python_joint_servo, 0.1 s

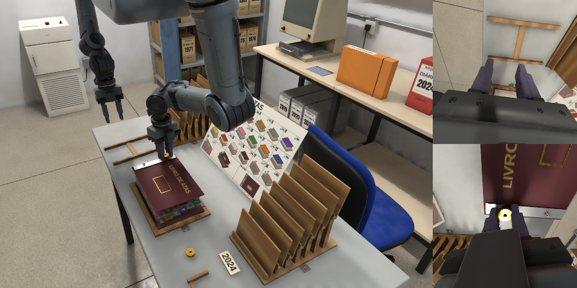R joints 13 4 -95 83 -48 -73 -143, 48 78 112, 0 0 -100, -96 -27 0, 25. L joints -49 73 -54 116 14 -28 -19, -60 333 163, 0 -15 -99, 100 0 0, 41. Torso joints 719. Base. Camera -231 -797 773, 40 72 -57, 88 -48 0
right.servo_j([0.226, 0.069, -1.665, 1.456, -0.837, -1.274, -2.504])
right.gripper.move(0.025)
left.servo_j([-0.856, 1.281, -0.940, 2.031, 0.243, -0.495, -0.328])
left.gripper.move(0.041)
torso.move(0.719)
base.move(0.000, 0.000, 0.000)

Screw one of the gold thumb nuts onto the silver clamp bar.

right.servo_j([0.149, 0.111, -1.600, 1.484, -0.641, -1.323, -2.253])
right.gripper.move(0.000)
left.servo_j([-0.857, 1.281, -0.940, 2.031, 0.244, -0.495, -0.327])
